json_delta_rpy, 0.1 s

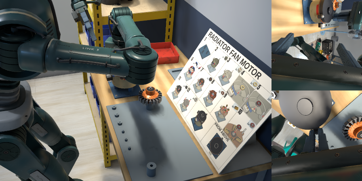R 369 -26 123, -1 0 -100, 84 -54 -1, 9. L 302 217 178, 19 -79 -59, -24 -62 75, 110. Base. Camera 139 -965 711, 24 78 -57, 96 -29 1

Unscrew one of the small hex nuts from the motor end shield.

{"right": {"grip": 0.16}}
